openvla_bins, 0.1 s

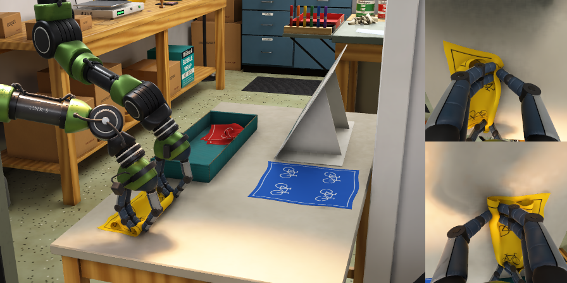R -161 180 1301, -1 94 35, -93 -13 34, 8, tips 0 -15 146, 12 11 147, -12 10 147. L -99 121 1464, -1 94 34, 96 11 -26, 1, tips 0 9 146, 12 -9 147, -12 -10 146. Base. Camera 621, -1 -94 -34

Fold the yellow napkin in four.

128 128 128 128 128 128 0 128 127 128 128 127 128 128 129 128 128 128 128 128 128 128 0 128 127 128 128 129 128 128 129 128 128 128 128
